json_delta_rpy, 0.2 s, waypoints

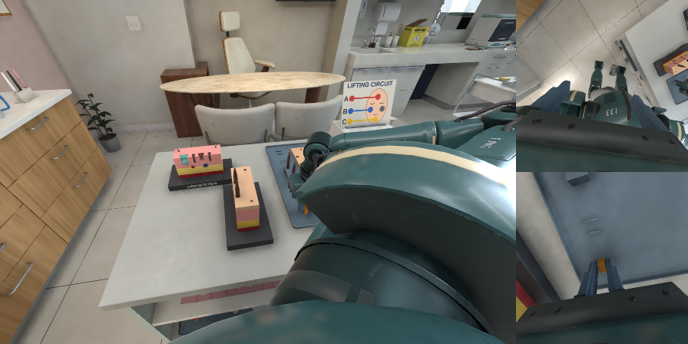R 215 -464 904, 0 0 -100, -68 -74 0, 17. L 257 131 1387, 0 0 -100, 0 -100 0, 110. Base. Head -52 40. Camera 82 -67 1372, 47 -60 -64, -79 -62 0

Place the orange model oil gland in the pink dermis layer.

{"right": {"position": {"x": 0.0, "y": 0.0, "z": 0.5}, "grip": 0.00}, "left": {"position": {"x": 0.1, "y": 0.0, "z": 0.0}}, "base": {"forward": 0.0, "left": 0.1, "turn_left": 0.0}}
